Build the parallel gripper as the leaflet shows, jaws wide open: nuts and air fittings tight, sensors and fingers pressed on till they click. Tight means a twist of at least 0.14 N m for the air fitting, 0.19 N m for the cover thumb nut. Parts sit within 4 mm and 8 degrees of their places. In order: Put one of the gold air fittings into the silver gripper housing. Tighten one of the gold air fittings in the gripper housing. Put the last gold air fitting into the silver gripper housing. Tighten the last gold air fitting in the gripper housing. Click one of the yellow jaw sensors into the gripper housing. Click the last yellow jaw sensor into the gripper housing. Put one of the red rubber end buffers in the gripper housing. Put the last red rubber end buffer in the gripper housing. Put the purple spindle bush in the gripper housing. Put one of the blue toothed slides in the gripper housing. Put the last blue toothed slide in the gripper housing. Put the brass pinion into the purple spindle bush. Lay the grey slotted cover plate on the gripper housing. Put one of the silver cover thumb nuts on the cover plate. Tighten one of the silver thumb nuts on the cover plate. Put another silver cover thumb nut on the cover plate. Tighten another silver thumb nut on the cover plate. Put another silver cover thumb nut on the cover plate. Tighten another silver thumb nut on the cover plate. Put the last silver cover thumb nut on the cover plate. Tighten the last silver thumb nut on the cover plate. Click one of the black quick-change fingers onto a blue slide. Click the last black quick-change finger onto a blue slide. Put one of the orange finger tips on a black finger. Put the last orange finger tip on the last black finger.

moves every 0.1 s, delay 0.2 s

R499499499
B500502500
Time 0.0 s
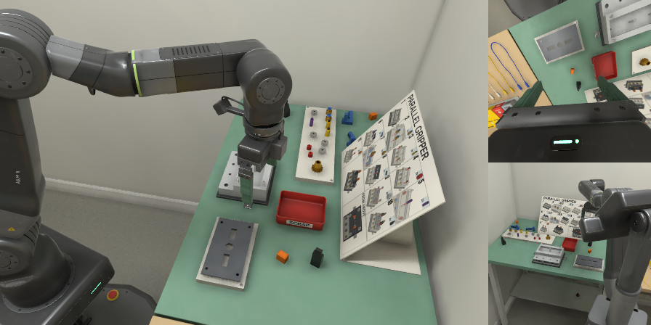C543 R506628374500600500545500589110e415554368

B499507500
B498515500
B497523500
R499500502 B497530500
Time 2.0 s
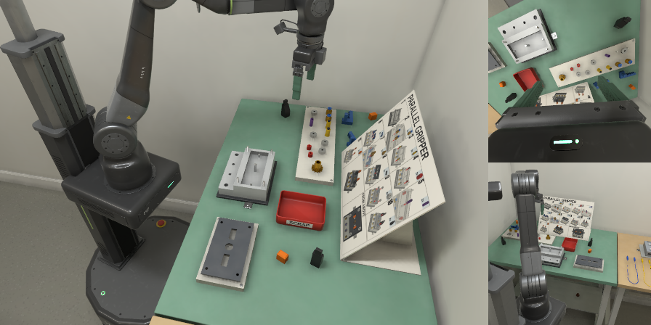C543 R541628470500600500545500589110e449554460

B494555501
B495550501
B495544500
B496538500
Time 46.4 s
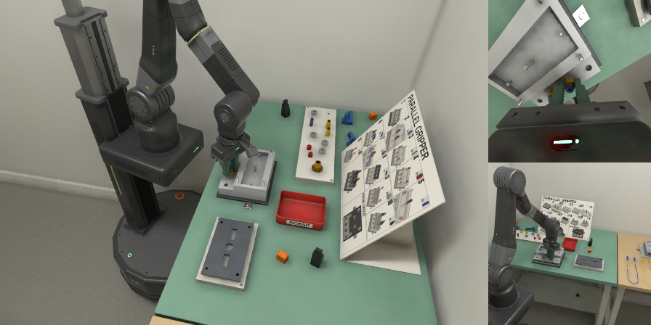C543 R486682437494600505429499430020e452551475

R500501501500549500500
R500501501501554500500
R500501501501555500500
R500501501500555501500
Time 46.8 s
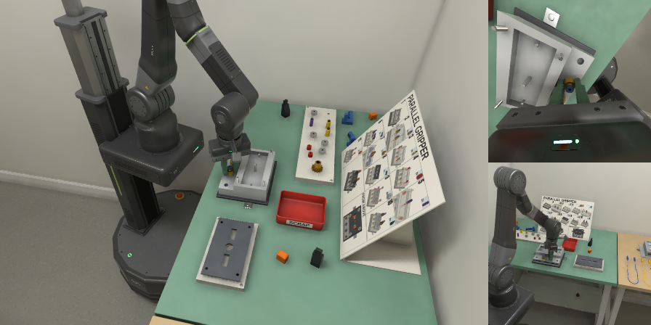C543 R486682437498600508402500478020e451550475

R500501501500555501500
R500501501501555501500
R500501501501555501500
R500501501501555501500
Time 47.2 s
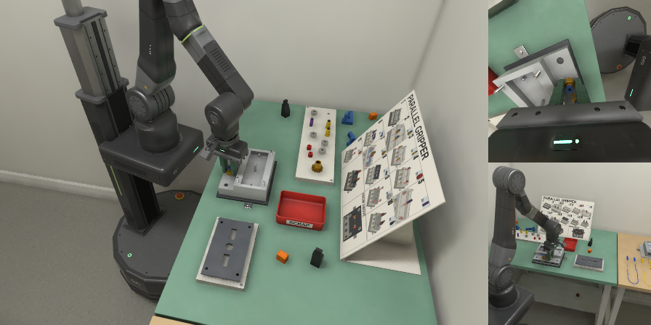C543 R487682437505600508418499557020e449550475

R500501501501555501500
R499501501501555501500
R499501501501555500500
R499501501501554500500
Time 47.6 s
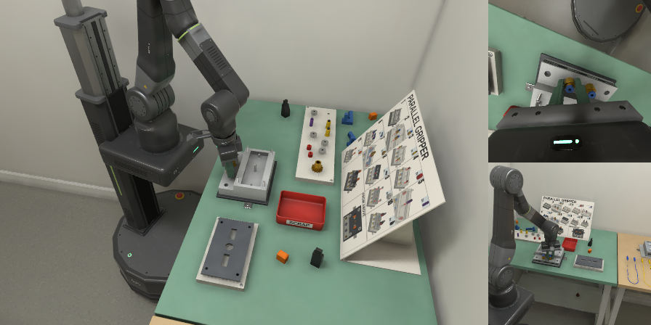C543 R487682437509600502486499599020e447549477

R499501501502554501500
R499501501502555500500
R499501502501555500500
R499501502501555500500
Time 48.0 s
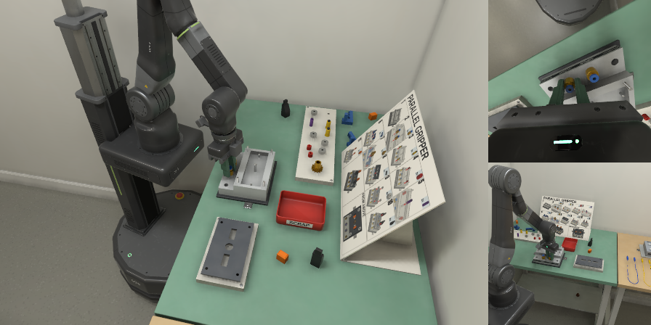C543 R487682436507600495563499578020e447549479

R499501502501555500500
R499501501501554500500
R499501501501554500500
R499501501501555500500
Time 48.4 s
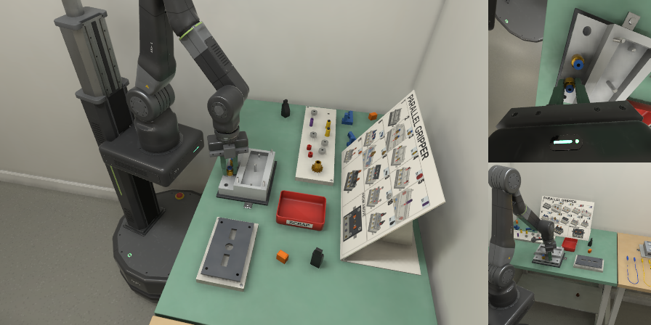C543 R487682436501600492600499506020e448549480

R499501501501555500500
R499501501501555500500
R499501501501555500500
R499501501501555500500
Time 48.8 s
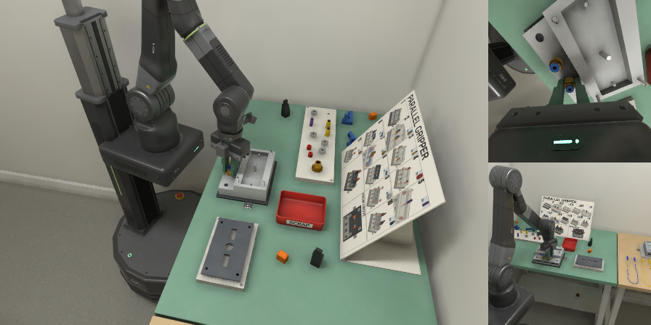C543 R486683436495600494573499431020e451550479

R500501501500553501500
R500501501500544501500
R500501501501533500515
R500501501501518500507
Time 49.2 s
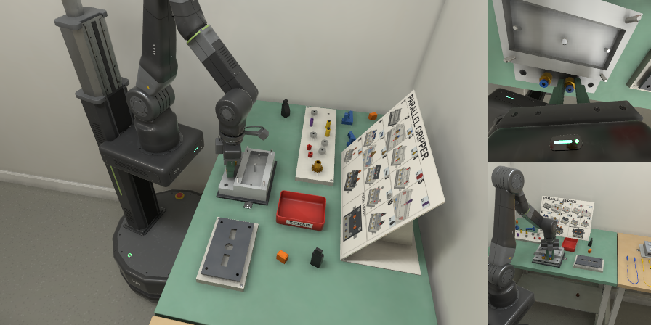C543 R486683436492600500500500400020e452550477

R500501501500506500500
R500501501500501500500
hold
hold
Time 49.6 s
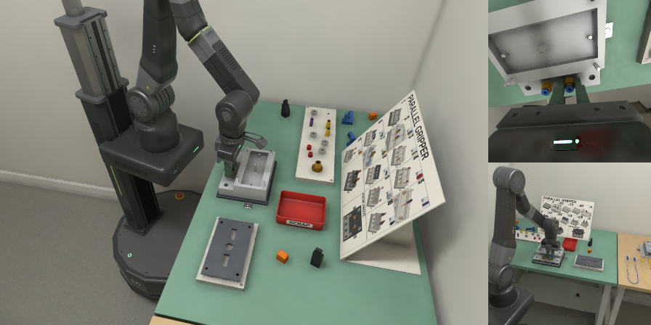C543 R486683437492600502469500405020e452551476

R499499500500497500500
R499499500501487499500
R499499500501474498500
R500499500502460496500
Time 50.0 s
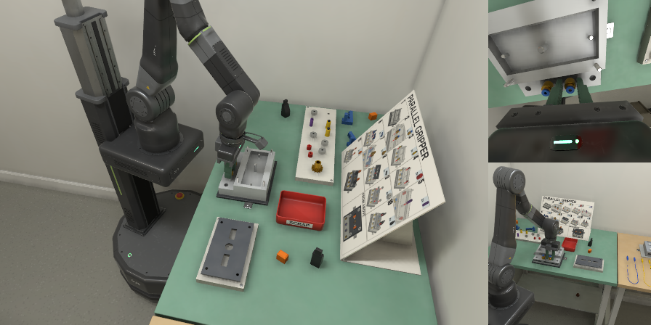C543 R486683437492600503470500405027e453551476

R500499501502449495500
R499500500501444495500
R499500500500444496500
R500499500500444497500
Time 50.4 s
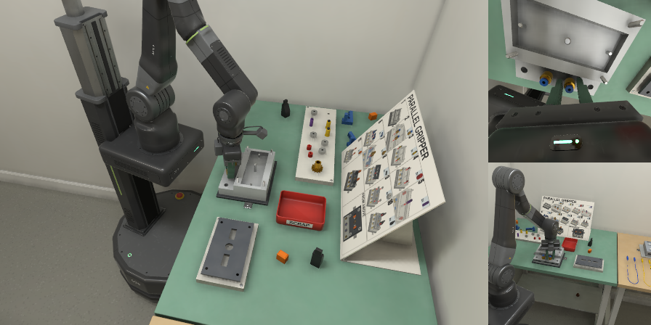C543 R487683437496600502526503403027e451550477

R500499501500443498500
R500500501500443499500
R500500500500444499500
R500500500500444500500
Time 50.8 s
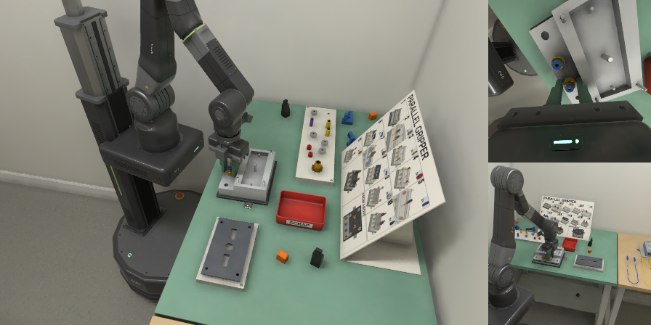C543 R487683437500600500590500456027e449550477

R499499501500444500500
R499499501500444500500
R499500500500444499500
R499500500500443499500
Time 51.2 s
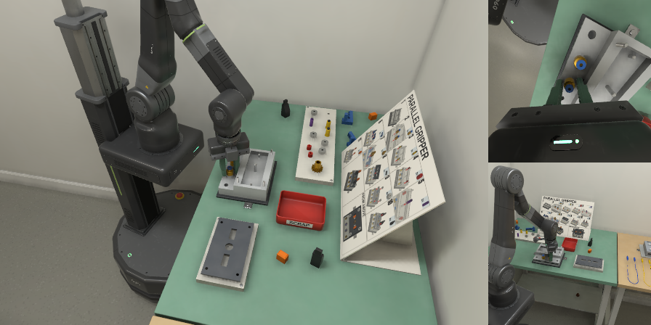C543 R487683437500600501593500538027e449550477

R499500501500443500500
R500499501500444500500
R500499500500444499500
R500500500499444499500
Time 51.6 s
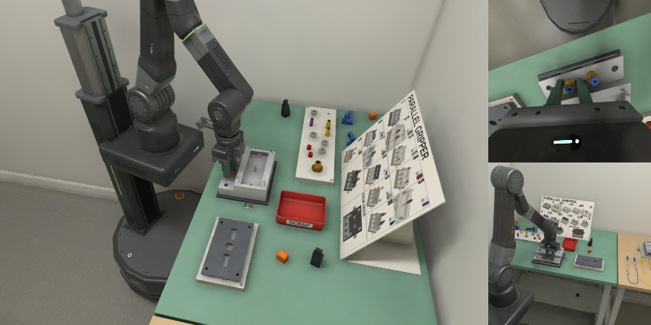C543 R486683437500600501533499595027e449550477

R499500500499444499500
R500500501500443500500
R500500500500445500500
R500500500500454499500
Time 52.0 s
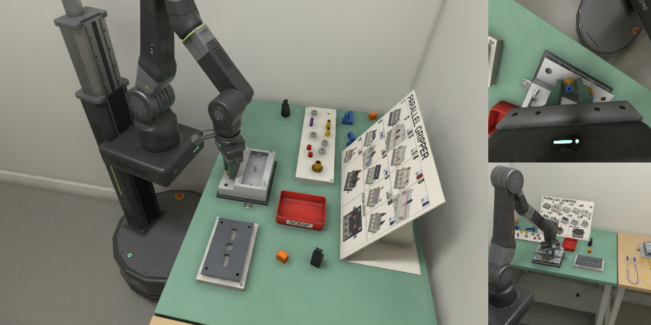C543 R486683437501600501451500587027e449550477

R499499500500466499473
R499499501499481500500
hold
hold
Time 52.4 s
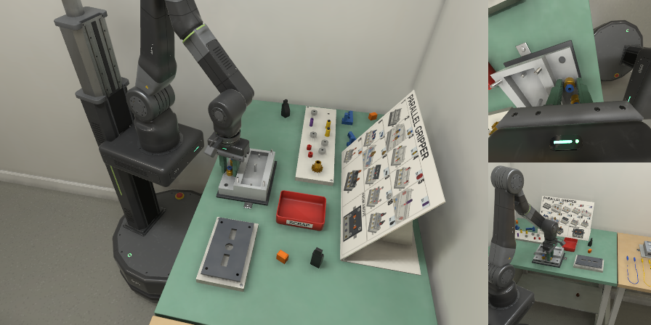C543 R487683437500600501407500536027e450550477

hold
hold
hold
hold
R499499500501513500500
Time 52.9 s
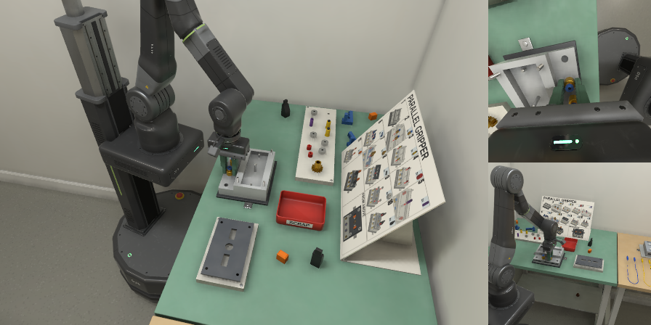C543 R487683437500600501405500531020e449550477

R499499500501528500500
R499499500500541500500
R499499500500551501500
R499499500500556501500
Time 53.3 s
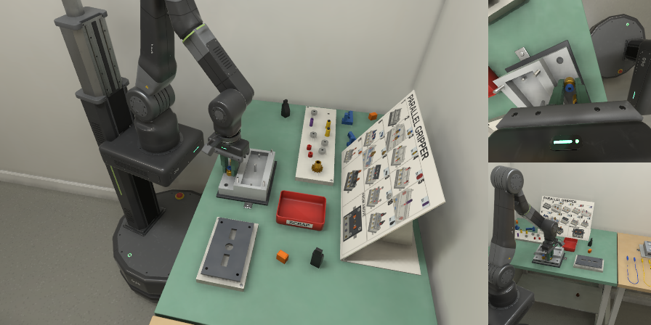C543 R487683437501600501417500556020e449550477

R499499500500557501500
R498499500501556501500
R498499500501556501500
R498499501501557501500
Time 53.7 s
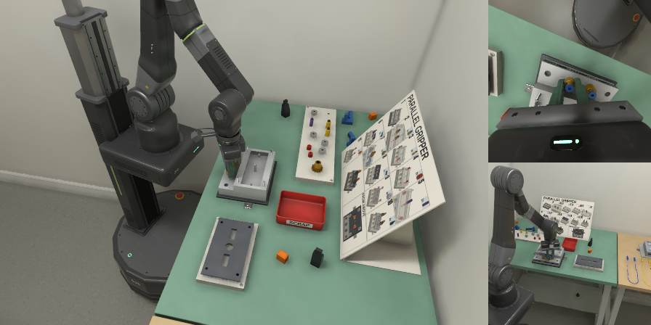C543 R487683437501600500486500599020e449550477

R498499501501557501500
R498499501501556501500
R499499502501556501500
R499500502501557501500
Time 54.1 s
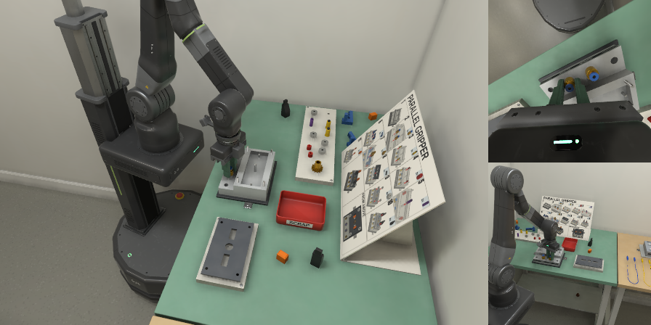C543 R487683436501600500565500576020e449550477

R499500502501557500500
R499500502501556500500
R499500502501556500500
R499499502501557500500
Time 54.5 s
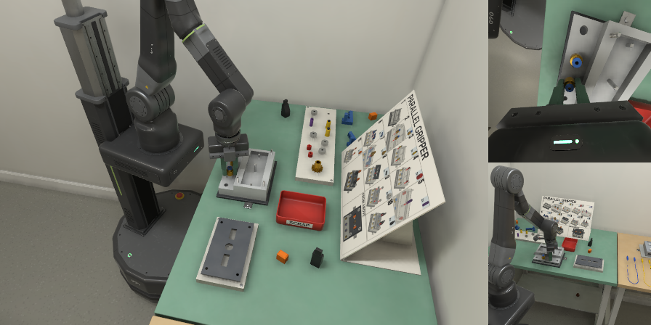C543 R487683436500600500600500501020e449550477

R500499502502557500500
R500499502501557500500
R500499502501557500500
R500500502501556500500
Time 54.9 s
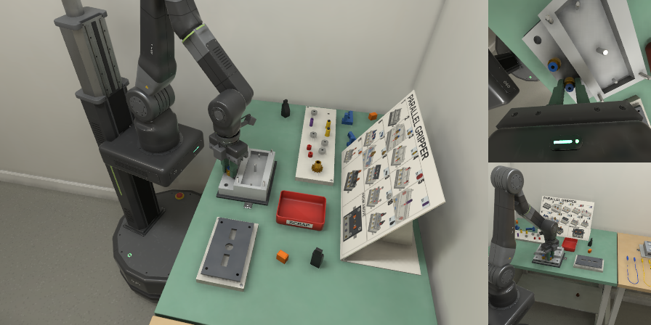C543 R486683436500600500567500426020e449550477

R500500502501554500500
R500500502501546500500
R501500501501535500515
R501499501501519500507
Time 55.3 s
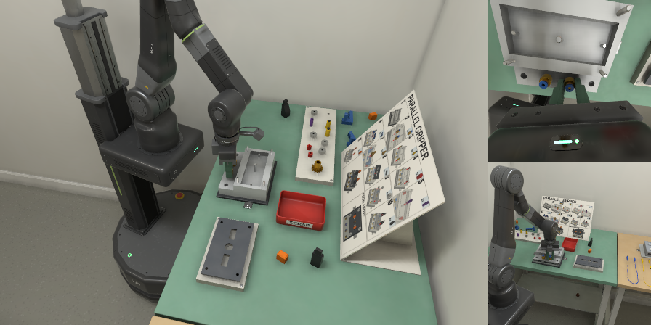C543 R486683437500600500492500400020e449550477

R501499501501506500500
hold
hold
hold
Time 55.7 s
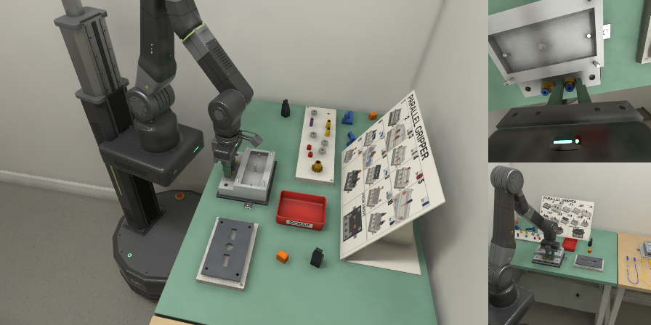C543 R486683437500600500468500405031e449550477

R499500500500498500500
R499500501500487500500
R499500501500474500500
R500499501500459500500
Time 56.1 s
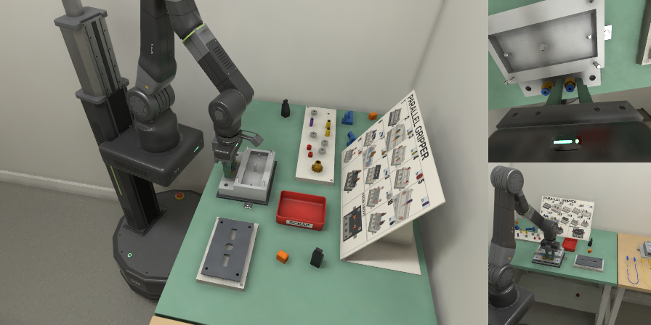C543 R486683437500600501471501404027e450550477

R500499500500449499500
R500500500500445499500
R499500500500444499500
R499500500500443500500
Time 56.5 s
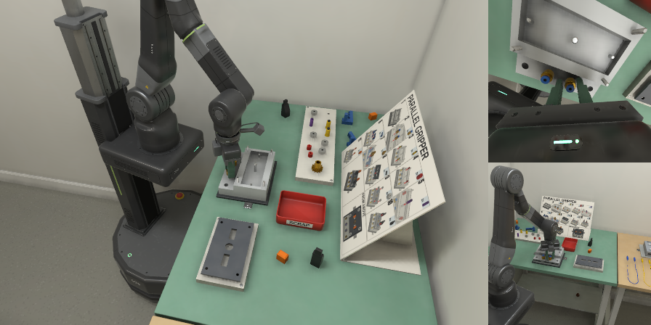C543 R487683437500600501535501406027e450550477

R499499500500443500500
R500499500500444499500
R500500500500444499500
R499500500500444500500
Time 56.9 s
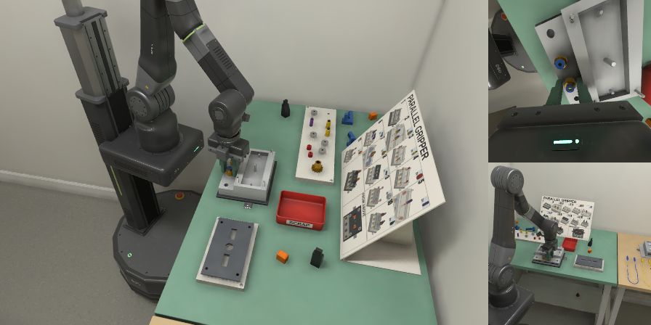C543 R486683437500600501593500464027e450550477

R499500501500444500500
R500500501500443499500
R500500500500443499500
R500499500500444499500
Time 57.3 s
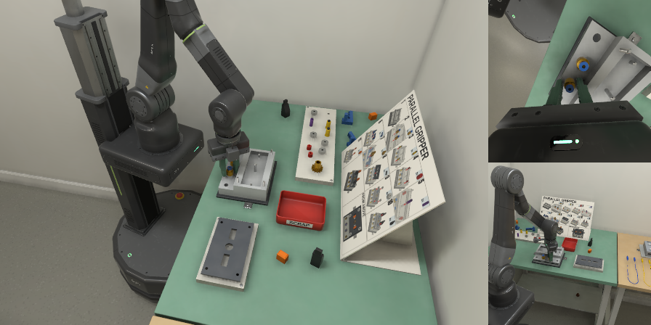C543 R486683437500600501589499546027e450550477

R499499500499444499500
R499499500499444499500
R499500501500444500500
R500500501500443500500
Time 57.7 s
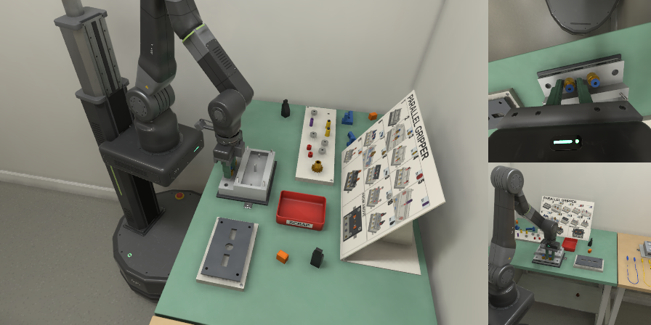C543 R486683437501600501524499597027e449550477

R500500501500443500500
R500499500500444499500
R500500500500446499500
R499500500499454499500
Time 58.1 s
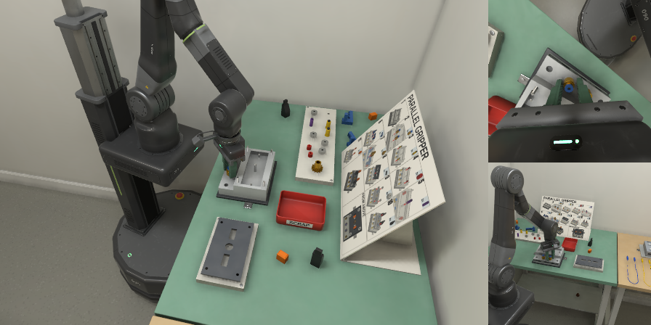C543 R486683437500600501442499582027e450550477

R499500501499466500473
R499499501500481500500
hold
hold
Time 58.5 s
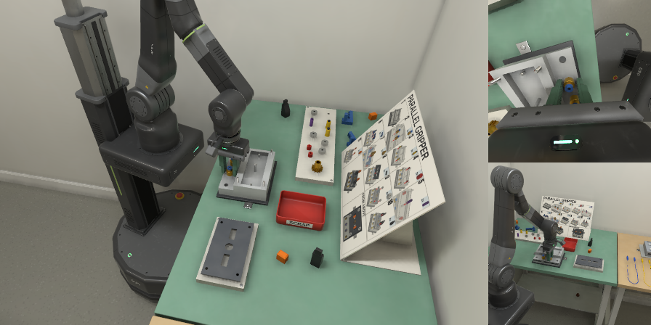C543 R486683437500600501406500534027e450550477

hold
hold
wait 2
R499500500500513500500
R499500500500528500500
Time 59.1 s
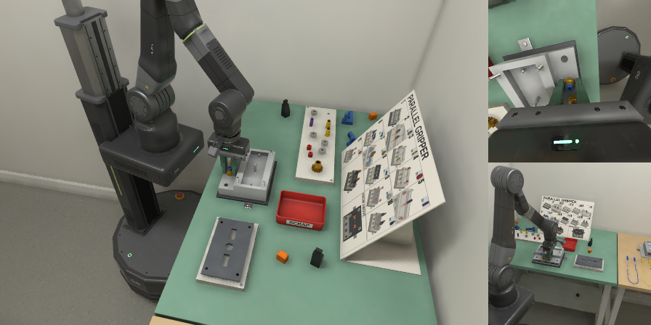C543 R487683437500600501405500532020e450550477

R499500500500541500500
R499500500500551501500
R499500500500556501500
R499500501500557501500
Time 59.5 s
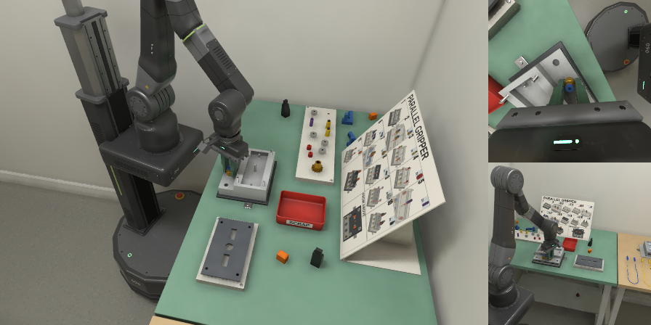C543 R487683437501600501430500571020e450550477

R499500501501557501500
R498500501501557501500
R499500501501556501500
R499500501501556501500
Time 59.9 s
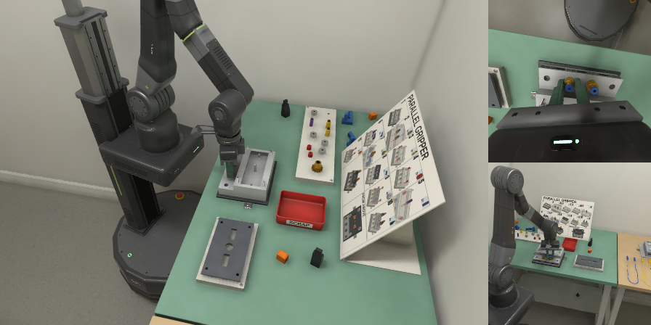C543 R487683437501600500508500600020e450550477

R499500501501557501500
R499500501501557501500
R499500502501556500500
R499500502501556500500
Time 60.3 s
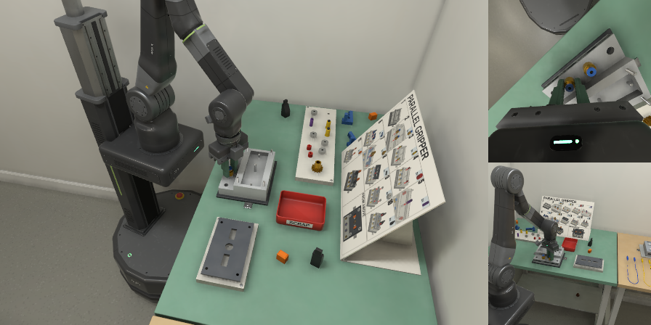C543 R487683436500600500580500560020e450550477

R499500502501557500500
R499500502501557500500
R500500502501557500500
R500500502501556500500
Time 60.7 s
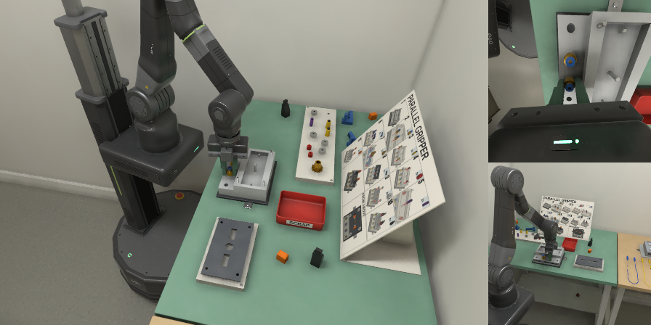C543 R486683436500600500598500479020e450550477

R500500502501556500500
R500500502501557500500
R501500502501557500500
R501500501501555500500
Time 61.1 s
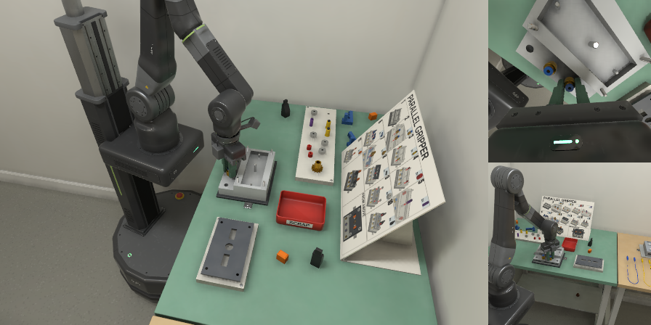C543 R486683436500600500549500413020e450550477

R501500501501546500500
R501500501501534500515
R501500501501519500507
hold
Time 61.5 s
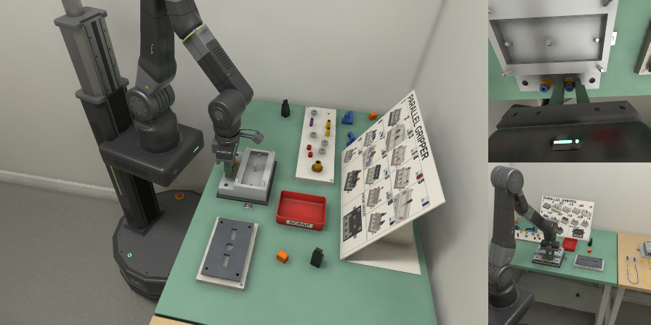C543 R486683437500600500477500403020e450550477

hold
hold
hold
R499500500500498500500
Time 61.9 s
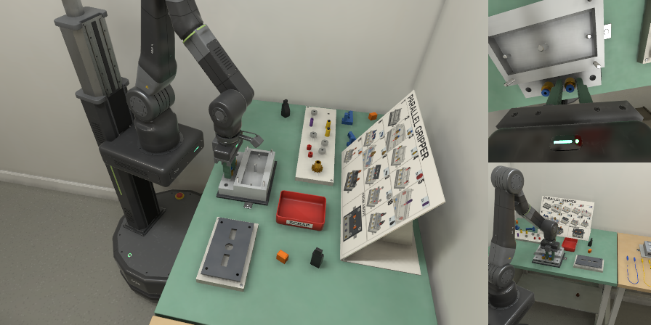C543 R487683437500600501467501406027e450550477

R499500500500487500500
R499500501500473499500
R499499501500459499500
R499499500500449500500
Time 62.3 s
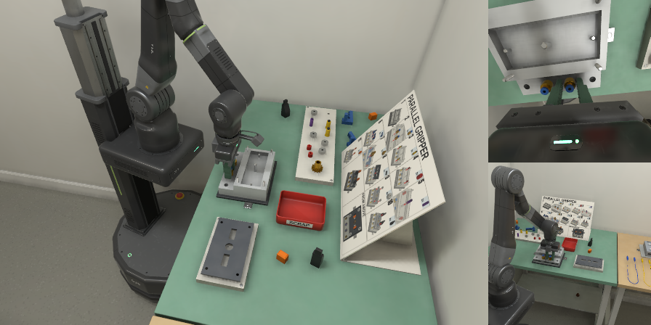C543 R486683437500600501480501402027e450550477

R500499500500445500500
R500500500500444499500
R500500500500444499500
R499500500500444499500
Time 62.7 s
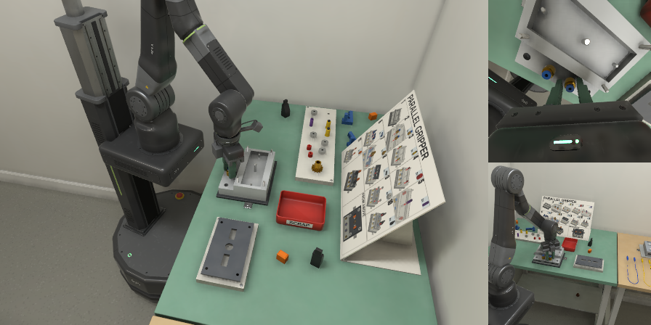C543 R486683437500600501553501415027e450550477

R499500501500443499500
R499499501500443500500
R500499500499444500500
R501500500500444499500
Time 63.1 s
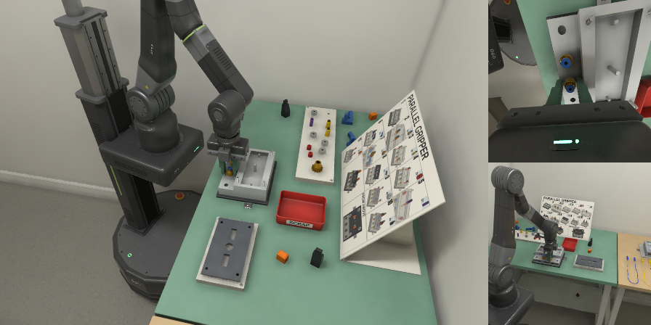C543 R486683437500600501599500484027e450550477

R500500500500444499500
R500499500500444500500
R499499501500443500500
R500500501500443499500
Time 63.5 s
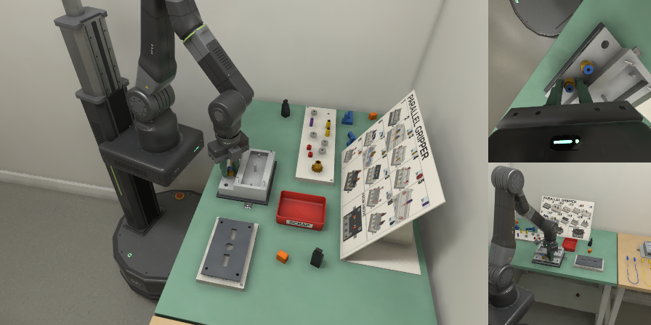C543 R487683437500600501577499563027e450550477

R500499500500444499500
R499499500499444499500
R499499501499444499500
R500500501500444500500
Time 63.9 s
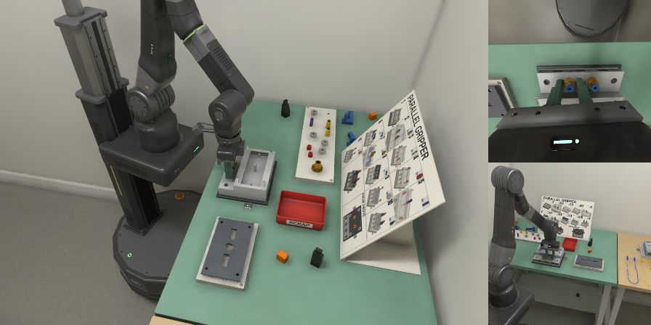C543 R487683437500600501503499600027e450550477

R500500500500443500500
R499500500500445499500
R499499500500454499500
R499499500499466500473
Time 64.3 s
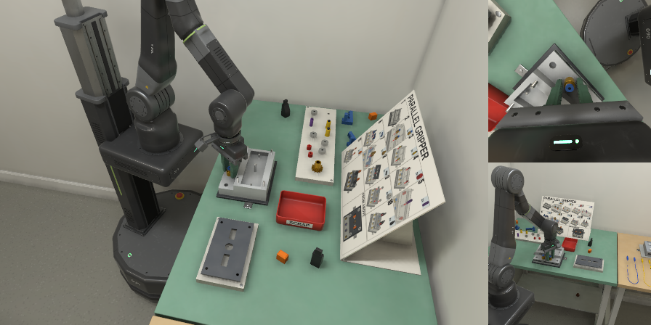C543 R487683437500600501427499569027e450550477

R500500500499482500500
R500500501500494500500
hold
hold
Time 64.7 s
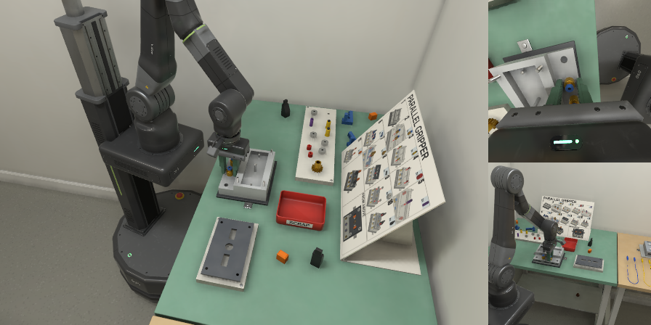C543 R487683437500600501406500533027e450550477

hold
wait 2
R499500500500512500500
R499500500500526500500
R499500500500540500500
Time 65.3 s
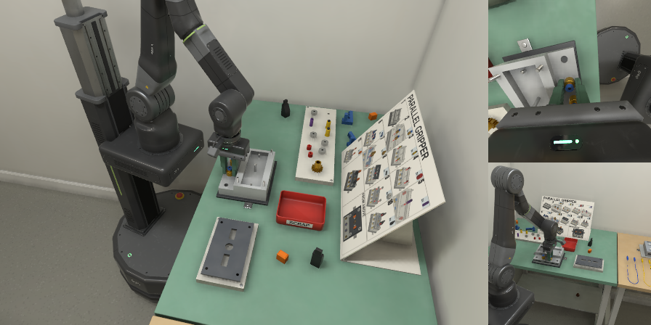C543 R487683437500600501406500535020e450550477

R499500501500549500500
R499500501500553501500
R499500501500553501500
R499500501500553501500
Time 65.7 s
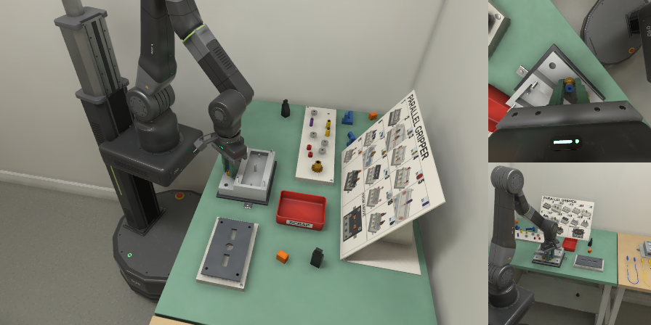C543 R487683437501600501445500583020e450550477

R499500501501554501500
R498500501501554501500
R498500501501554501500
R498500502501554501500
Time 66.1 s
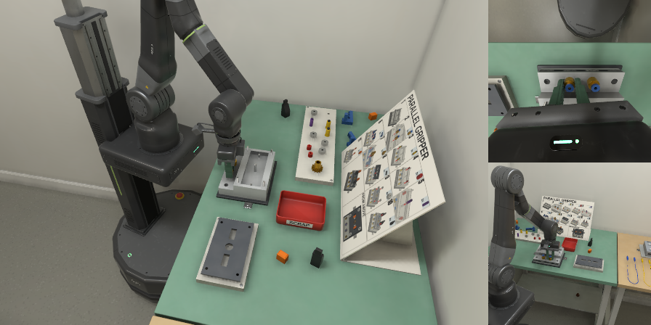C543 R487683436501600500522499597020e450550477

R498500502501554501500
R498500502501554501500
R499500502501554501500
R499500502501554500500
